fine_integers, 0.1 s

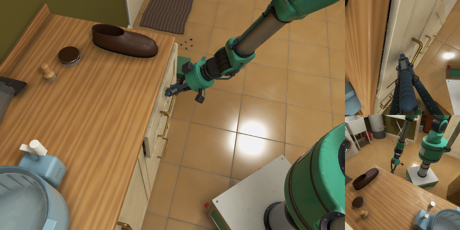R 649 268 132, 40 53 -74, 38 -84 -39, 2. Camera 105 608 1062, 42 -28 -86, -52 -85 2
64916,26771,13161,-25159,-3750,-6967,206

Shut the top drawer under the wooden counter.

66009,27808,13227,-25092,-3756,-7051,0
